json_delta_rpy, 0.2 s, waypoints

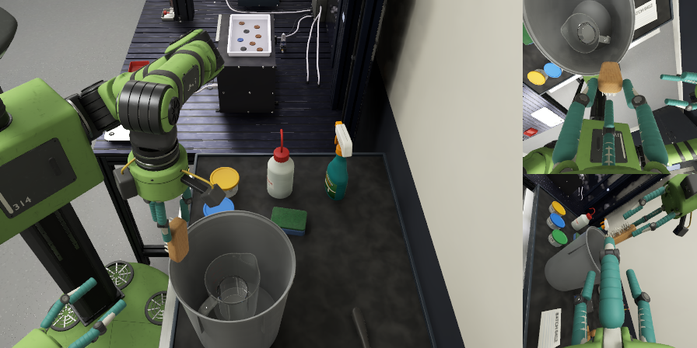R 485 -42 357, -18 98 -12, -5 11 99, 62. L 465 105 408, 3 -7 -100, 70 -71 8, 42. Camera 867 -84 1000, -47 47 -75, 71 71 0

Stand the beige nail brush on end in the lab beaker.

{"right": {"position": {"x": 4.9, "y": -23.4, "z": 3.0}, "rotation": {"roll": 0.0, "pitch": 0.0, "yaw": 0.2}}, "left": {"position": {"x": 17.8, "y": 52.9, "z": -39.0}, "rotation": {"roll": 2.9, "pitch": 1.3, "yaw": 5.0}, "grip": 0.31}}
